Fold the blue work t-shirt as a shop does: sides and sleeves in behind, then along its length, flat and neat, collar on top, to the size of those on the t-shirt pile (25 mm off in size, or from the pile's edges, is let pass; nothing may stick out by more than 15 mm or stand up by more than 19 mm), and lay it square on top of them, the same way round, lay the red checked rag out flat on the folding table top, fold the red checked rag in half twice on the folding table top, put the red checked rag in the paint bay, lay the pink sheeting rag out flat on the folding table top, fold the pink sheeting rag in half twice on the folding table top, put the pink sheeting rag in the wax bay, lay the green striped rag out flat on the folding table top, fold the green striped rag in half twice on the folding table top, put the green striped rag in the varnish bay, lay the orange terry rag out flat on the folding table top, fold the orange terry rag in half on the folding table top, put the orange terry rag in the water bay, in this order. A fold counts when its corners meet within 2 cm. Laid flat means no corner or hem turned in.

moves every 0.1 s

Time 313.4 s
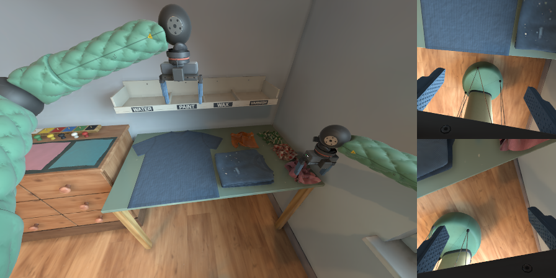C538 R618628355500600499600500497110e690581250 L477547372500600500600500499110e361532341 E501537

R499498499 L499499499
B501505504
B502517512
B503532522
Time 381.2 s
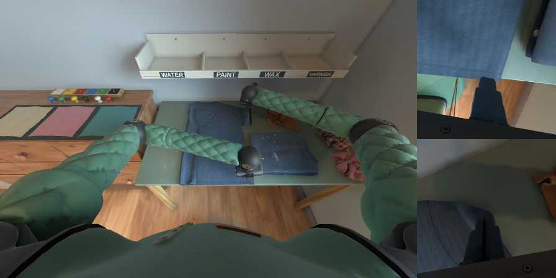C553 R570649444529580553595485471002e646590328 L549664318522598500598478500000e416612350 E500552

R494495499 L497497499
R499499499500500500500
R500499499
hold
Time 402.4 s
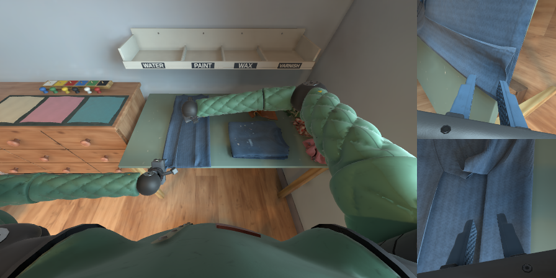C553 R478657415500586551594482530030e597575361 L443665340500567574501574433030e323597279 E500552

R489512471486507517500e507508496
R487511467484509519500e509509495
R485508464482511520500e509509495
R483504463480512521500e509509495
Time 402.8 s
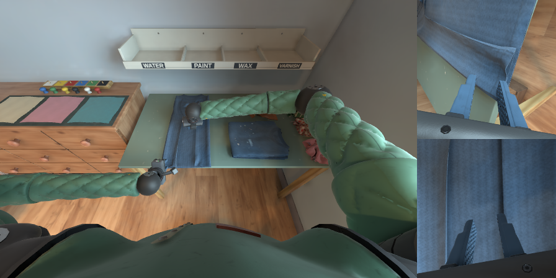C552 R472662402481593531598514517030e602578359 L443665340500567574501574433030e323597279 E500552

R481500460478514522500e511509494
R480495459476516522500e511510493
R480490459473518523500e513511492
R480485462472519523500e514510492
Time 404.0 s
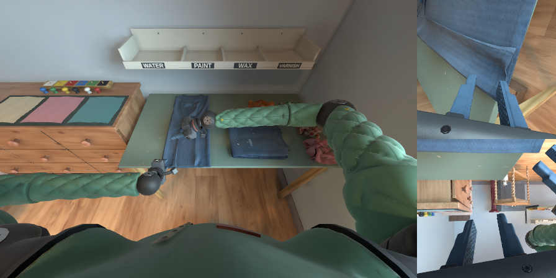C552 R452635368407536492512511401030e623586348 L442665340500567574501574433030e323597279 E500552

R506462511460528519500
R511466515461528518500
R515472516464526517500
R520479517466526516500e515511486
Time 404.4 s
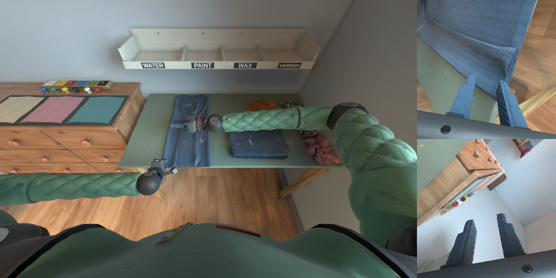C552 R456621374403513518478452415030e630586344 L442665340500567574501574433030e323597279 E500552

R525486517467527514500e515508487
R530493517467527513500e516506487
R532500515468526511500e513502490
R534506513470526509500e512501491
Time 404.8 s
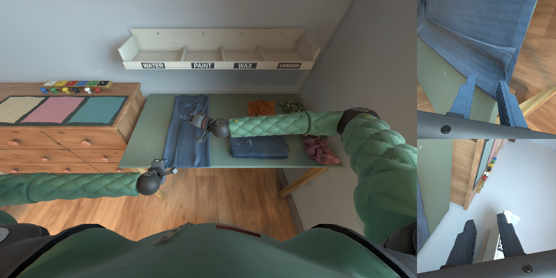C552 R468618381414513550465415462030e637587339 L442665340500567574501574433030e322597279 E500552

R537512509471526508500e511500492
R539517504473525507500e511498492
R540519499474524506500e511497492
R540520495476524504500e510497493
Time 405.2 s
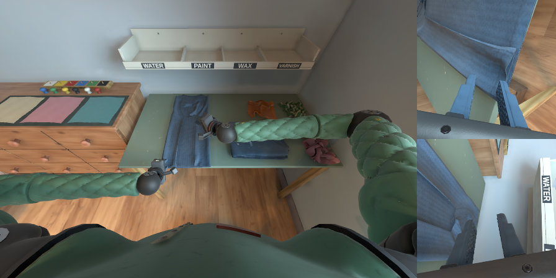C552 R484626383435530570471405514030e643586334 L442665340500567574501574433030e322597279 E500552

R539521491478523502500e508497495
R537521488480521501500e508497495
R537520486481520500500e508496495
R535518483483519499500e507496496
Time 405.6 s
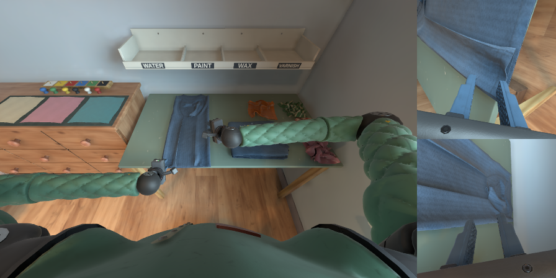C552 R500635379458552574484415551030e648585331 L442665340500567574501574433030e322597279 E500552

R532516482485517498500e506498496
R531514481486515498500e505498495
R527511482489513498500e506497496
R524509482491512497500e503498498
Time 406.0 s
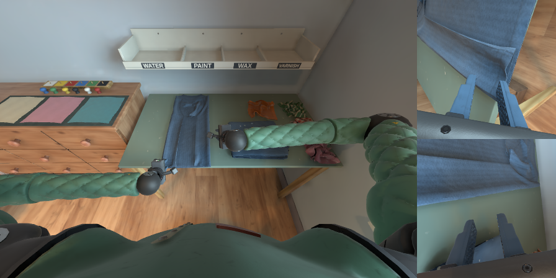C552 R513641371476568569496428569030e651584328 L442665341500567574501574433030e322597279 E500552

R520508484492510497500e502498499
R517506486493508498500e502497499
R514504489494507498500
R510502492496505498500
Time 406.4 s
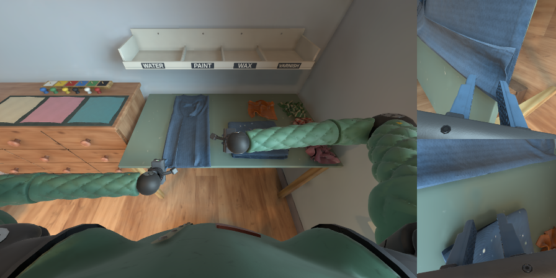C552 R520644365487576564503436577030e652584327 L442665341500567574501574433030e322597279 E500552

R506500495498503499500
R503500497
hold
hold
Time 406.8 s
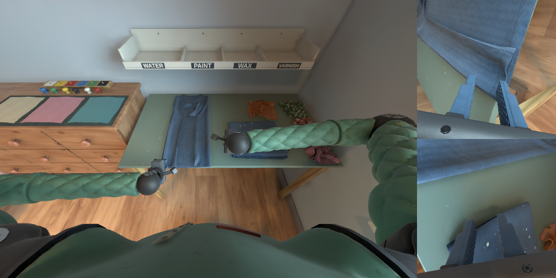C552 R522645364490577563505437578030e653584327 L442665341500567574501574433030e322597279 E500552

R495500493501500499503 L501499499500500500503
R489503487502501499508 L501499499500500500509
R483507481503501498500 L501500498
R478511477504501497514e470522517 L502500498500500501505
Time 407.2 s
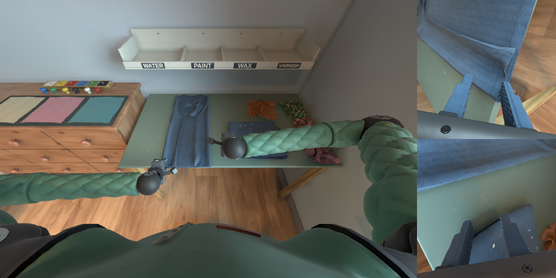C552 R517647359492576565504435576038e647589330 L442665340500567574501574433039e322597279 E500552

R477514477505501497500e466524517 L502501499
R478515479505502497505 L501503500501500500505
R479517480504502497500 L501504500
R480519481505501497505 L502504499500500500505
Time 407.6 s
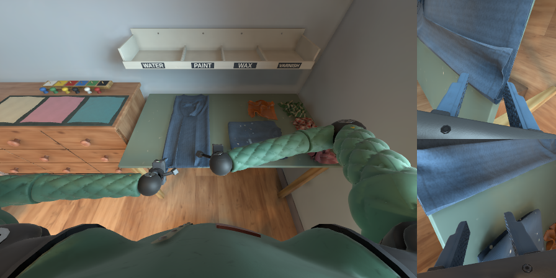C552 R507654350497571570503430571049e632600336 L443667341499567575500575433049e323598280 E500552

R480520483505501497500 L502504498
R481521486504501497500e468522506 L501504498
R482524488e472520503 L500507500
R483526489e477519500 L500509501
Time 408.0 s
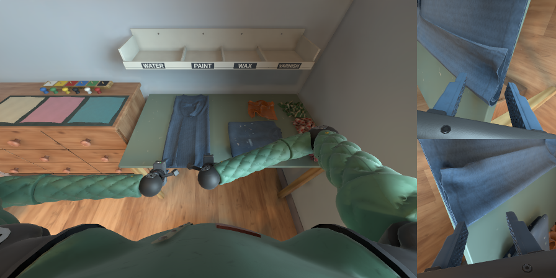C552 R498665344500567574501426567054e619611338 L443670341499567574500574433054e324600280 E500552

R487522492e483516498 L501508500
R491516494e488511499 L501505500
R496508496 L501502500
R499502498
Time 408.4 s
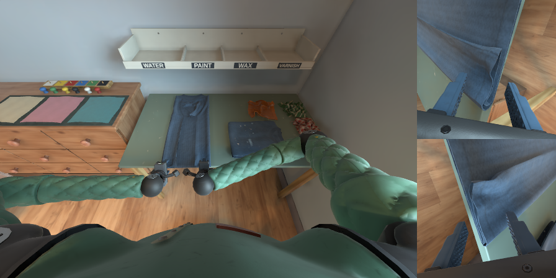C552 R494672342500567574501426567054e613616338 L443672341499567574500574433054e325601280 E500552

hold
hold
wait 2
R501499500
hold
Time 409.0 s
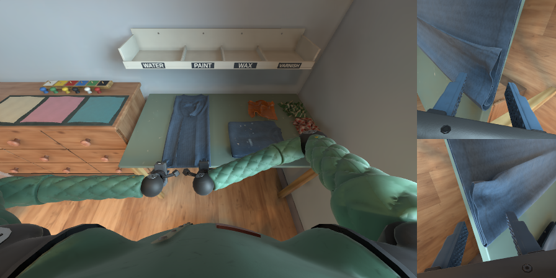C552 R494672342500567574501426567054e613616338 L443672341499567574500574433054e325601280 E500552

hold
hold
R502503500 L500503501
R502508501501501500500 L500508503
R501510501 L500510503
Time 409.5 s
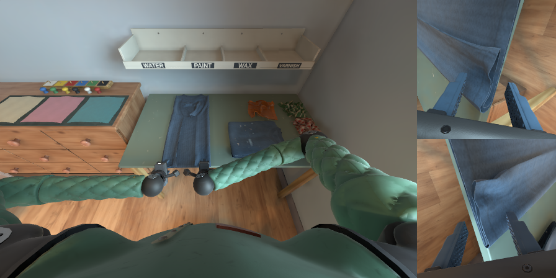C552 R494674343501567574501426567054e614617337 L443675342499567574500574433054e325602280 E500552

R501510501 L500509502500501500500
R501510500 L500509502
R501509500 L500509502e503501504
L501505501e503500505
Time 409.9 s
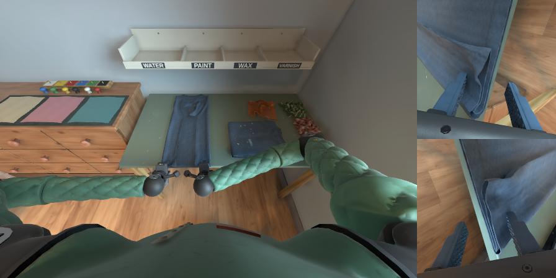C552 R494679343501567574501426567054e613619336 L442679343500567574500574433054e326603280 E500552

R501500499
hold
hold
R501500497 L501501497
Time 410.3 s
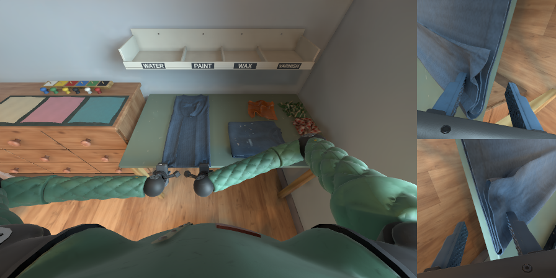C552 R494679343501566575501425566055e613619336 L442680344500566575500575434055e326603281 E500552

R501500494 L501501494
R500499492 L501500492
R500500492 L501500491
R501500492 L501500491
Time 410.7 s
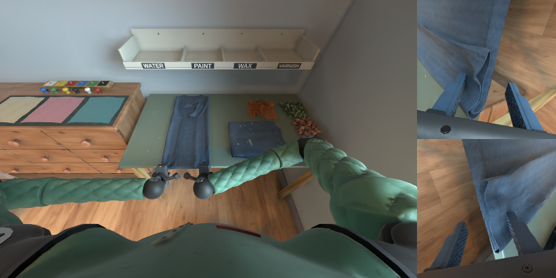C552 R494679341501566575501425566055e613621335 L442680341500566575500575434055e325603279 E500552

R501499492e498500501 L501500492
R501500492e498500501 L501500492
R501500492e499501500 L501500492
R501500494 L501500494
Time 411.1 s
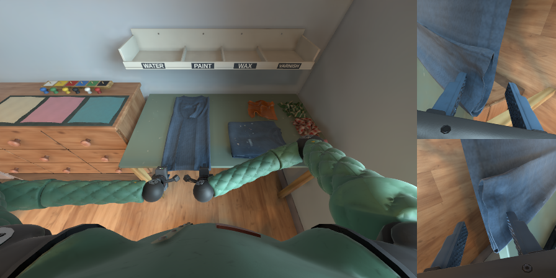C552 R494679338501566575501425566055e612621335 L442680338500566575500575434055e325603278 E500552

hold
hold
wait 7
R501498501499500500490 L500498500499500500490
R501496502499500500481 L500497502499500500481
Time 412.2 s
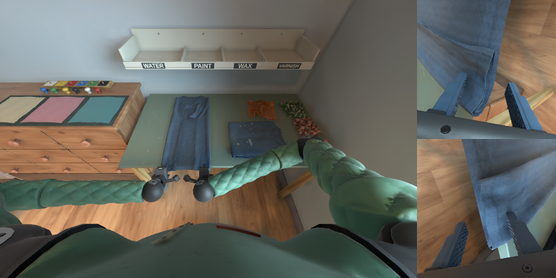C552 R494679338501567574501426567049e612621335 L442679338500567574500574433054e325603278 E500552

R501495502 L500496502
R501497501499500500487 L501495502500500501473
R501497501 L501495501
R501498500499500500490 L501494501500500500464
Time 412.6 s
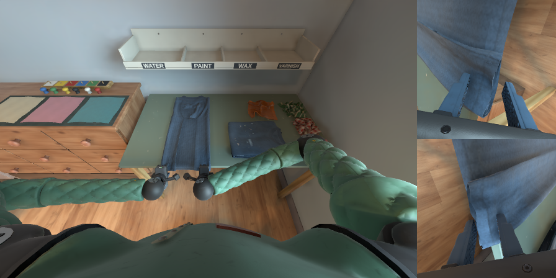C552 R494677339501566575502425566023e613620336 L442678339500567574499574433036e325603279 E500552

R501496500 L501494501
R501497500499500500490 L501496499500500500490
R501496500 L500497499499500500490
R501495501500500500494 L500496500499500500492
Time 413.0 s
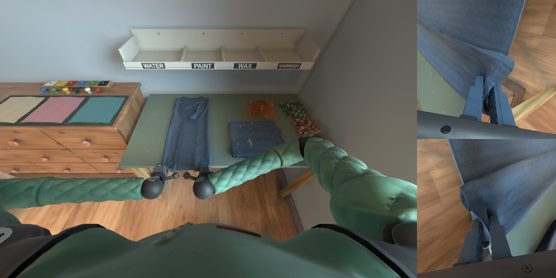C552 R494675340501567574501426567006e613619336 L442675340500567574500574433010e324602279 E500552

R501494501500500500494 L501496501500500500495
R501495501 L501495501500500500495
hold
L501498499
